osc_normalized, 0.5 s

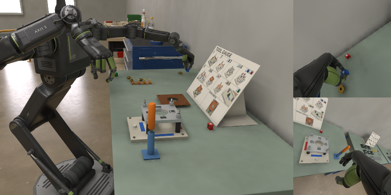R 429 -329 245, 0 0 -100, 100 -8 0, 41, tips 15 19 124, 24 75 125, 6 75 126, -10 40 66, -21 39 60. L 541 594 60, 0 1 -100, -84 -55 -1, 3, tips 15 -34 124, 16 -59 125, 7 -45 63, -10 -41 57, -22 -41 51. Base. Camera 879 -1080 517, -33 87 -37, 93 36 2

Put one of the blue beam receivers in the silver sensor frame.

[0.000, 0.000, 0.000, 0.000, 0.000, 0.000, 0.14, 0.000, 0.000, 0.000, 0.000, 0.000, 0.000, 0.000, 0.000, 0.000, 0.000, 0.000, 0.000, 0.000, 0.000, 0.000, -0.068, -0.456, 0.099, -0.009, 0.008, -0.576, 1.00, 0.000, 0.000, 0.000, 0.000, 0.000, 0.000, 0.000, 0.000, 0.000, 0.002, -0.011, -0.005, -0.003, -0.008, -0.007, 0.000, 0.000, 0.000]
